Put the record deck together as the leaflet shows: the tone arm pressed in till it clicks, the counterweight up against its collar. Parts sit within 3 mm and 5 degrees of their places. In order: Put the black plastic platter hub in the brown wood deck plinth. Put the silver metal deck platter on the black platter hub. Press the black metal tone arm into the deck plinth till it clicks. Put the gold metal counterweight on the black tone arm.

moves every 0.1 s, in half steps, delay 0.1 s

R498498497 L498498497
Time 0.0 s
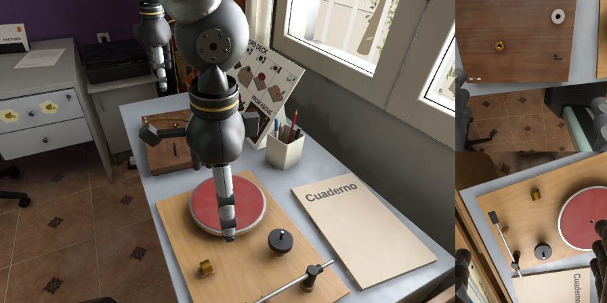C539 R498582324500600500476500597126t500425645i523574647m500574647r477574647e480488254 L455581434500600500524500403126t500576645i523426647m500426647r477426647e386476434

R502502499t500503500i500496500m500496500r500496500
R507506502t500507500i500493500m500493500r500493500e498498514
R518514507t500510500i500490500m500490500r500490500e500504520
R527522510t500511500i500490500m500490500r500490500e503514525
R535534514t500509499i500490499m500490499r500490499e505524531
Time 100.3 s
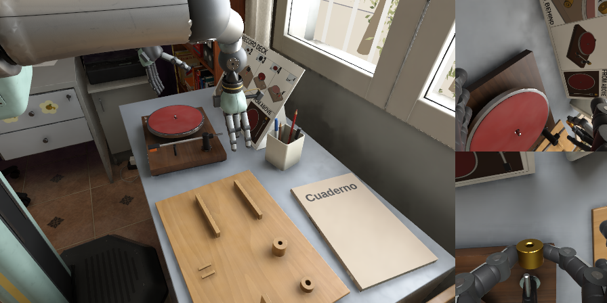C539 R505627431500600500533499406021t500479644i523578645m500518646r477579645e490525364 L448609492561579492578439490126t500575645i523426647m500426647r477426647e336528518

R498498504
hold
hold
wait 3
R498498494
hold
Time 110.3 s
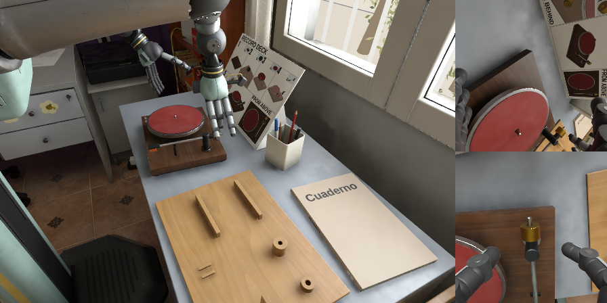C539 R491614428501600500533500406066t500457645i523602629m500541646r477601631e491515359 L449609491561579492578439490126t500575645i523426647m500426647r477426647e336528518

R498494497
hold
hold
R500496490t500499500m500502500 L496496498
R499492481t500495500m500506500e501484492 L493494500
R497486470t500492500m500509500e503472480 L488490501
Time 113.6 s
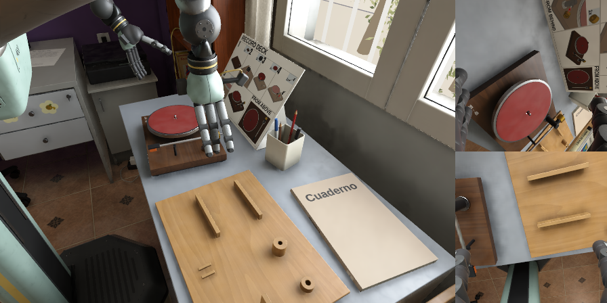C539 R489594385501600500533500406126t500424645i523602629m500574647r477601631e491496316 L432597497561579492578439490126t500575645i523426647m500426647r477426647e314528510

hold
hold
hold
hold
hold
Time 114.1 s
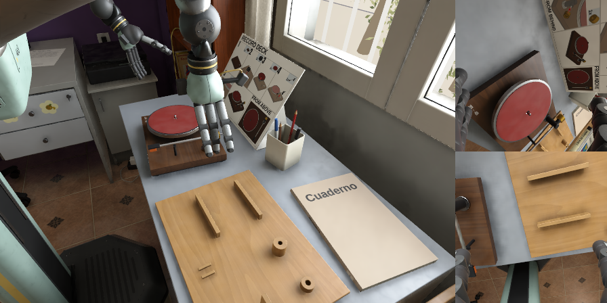C539 R489594385501600500533500406126t500424645i523602629m500574647r477601631e491496316 L432597497561579492578439490126t500575645i523426647m500426647r477426647e314528510

done
